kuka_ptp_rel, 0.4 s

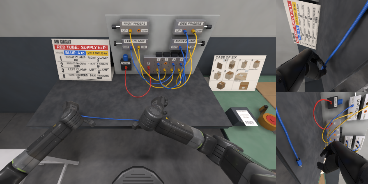R joints 33 20 -63 117 -21 -112 23, 414 -144 97, 18 -68 -71, 98 21 5, 11, tips 15 29 124, 15 65 126, 6 44 74, -10 40 66, -22 39 60. L joints 5 44 -26 114 -15 -82 22, 418 407 40, 4 71 -71, -100 0 -5, 3, tips 14 -33 124, 17 -58 126, 6 -45 63, -10 -43 56, -22 -42 51. Torso joints 379. Base. Head 0 48. Camera 70 2 619, 67 0 -74, 0 -100 0

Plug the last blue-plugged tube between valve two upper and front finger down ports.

R: PTP_REL {A1 -9.76, A2 -7.77, A3 8.96, A4 -3.87, A5 -14.04, A6 -1.23, A7 -4.42}
L: PTP_REL {A1 0.05, A2 -0.04, A3 -0.02, A4 -0.13, A5 -0.02, A6 0.07, A7 -0.02}
L: GRIP(0.0)
